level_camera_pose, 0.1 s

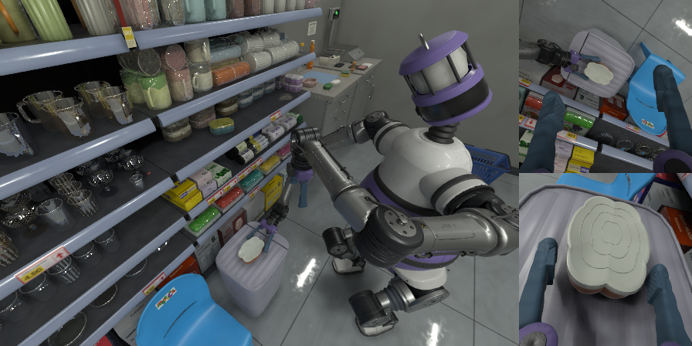R -17 986 643, -58 42 -70, -77 0 64, 100. L 130 544 558, 0 100 0, 14 0 -99, 100. Camera 1436, 0 63 77, 100 1 0
R496746411442542430423500564100 L533636389500600500514500401100

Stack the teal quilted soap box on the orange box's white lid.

R498744414442542430423500564100
